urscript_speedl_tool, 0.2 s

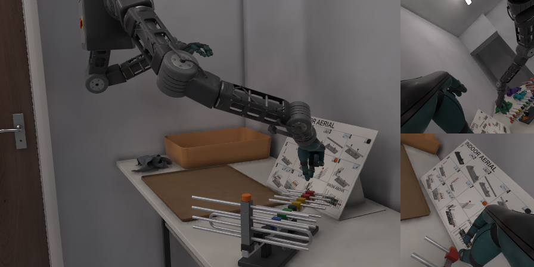R 314 431 1443, 4 100 1, 57 -3 82, 4, tips 16 33 124, 16 61 124, 7 44 63, -10 42 56. L -8 119 1974, 42 71 -57, -42 70 57, 96, tips 15 12 123, 21 -106 124, 4 -106 125, -13 -107 122. Base. Camera 579, -1 20 98, 100 4 0

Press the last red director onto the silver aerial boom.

speedl(in_tool([-0.001, 0.009, -0.195, 0.00, 0.00, 0.00]), a=5) # right
rq_move(234) # right
set_thumb([0.000, -0.007, 0.000]) # right
set_index([-0.005, 0.015, 0.003]) # right
set_middle([0.000, 0.003, 0.025]) # right
set_ring([0.000, -0.004, 0.018]) # right
speedl(in_tool([0.000, 0.000, 0.000, 0.00, 0.00, 0.00]), a=5) # left
rq_move(0) # left
set_thumb([0.000, 0.000, 0.000]) # left
set_index([0.000, 0.000, 0.000]) # left
set_middle([0.000, 0.000, 0.000]) # left
set_ring([0.000, 0.000, 0.000]) # left
set_base([0.000, 0.000, 0.00])
